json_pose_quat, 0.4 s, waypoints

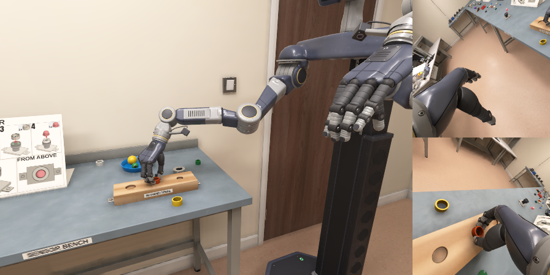R 687 -176 53, 0 0 -100, 80 60 0, 21, tips 16 26 125, 24 63 125, 6 62 125, -10 43 56, -22 42 51. L 395 337 334, 0 0 -100, -100 0 0, 96, tips 15 12 123, 21 -106 124, 4 -106 125, -13 -107 122, -28 -104 102. Base. Camera 780 612 439, -34 -90 -29, -93 36 -2
{"right": {"position": [0.687, -0.176, 0.053], "rotation": [0.001, -0.448, -0.894, 0.002], "gripper": 0.021, "thumb": [0.016, 0.026, 0.125], "index": [0.024, 0.063, 0.125], "middle": [0.006, 0.062, 0.125], "ring": [-0.010, 0.043, 0.056], "little": [-0.022, 0.042, 0.051]}, "left": {"position": [0.395, 0.337, 0.334], "rotation": [0.001, 0.707, -0.707, 0.000], "gripper": 0.096, "thumb": [0.015, 0.012, 0.123], "index": [0.021, -0.106, 0.124], "middle": [0.004, -0.106, 0.125], "ring": [-0.013, -0.107, 0.122], "little": [-0.028, -0.104, 0.102]}, "base": [0.000, 0.000, 0.000]}

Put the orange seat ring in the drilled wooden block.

{"right": {"position": [0.687, -0.175, 0.049], "gripper": 0.028, "thumb": [0.016, 0.022, 0.125], "index": [0.024, 0.067, 0.126], "middle": [0.006, 0.067, 0.126], "ring": [-0.010, 0.042, 0.056]}}
